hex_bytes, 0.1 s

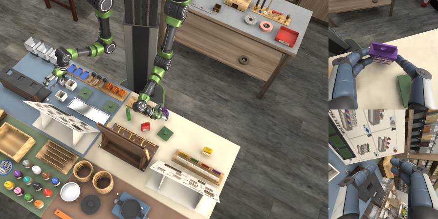R -610 1545 1002, -60 50 -63, -35 -86 -36, 32, tips 0 -25 145, 12 23 146, -12 24 147. L 134 1719 939, 56 70 45, 63 0 -78, 50, tips 0 34 145, 12 -35 147, -12 -31 146. Base. Camera 2602, 7 87 49, 100 -8 0

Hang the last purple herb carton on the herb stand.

800800800800800800BF88008008008008008008008008008338157AC85A76A7B2B96800800800800800800800800800800800800
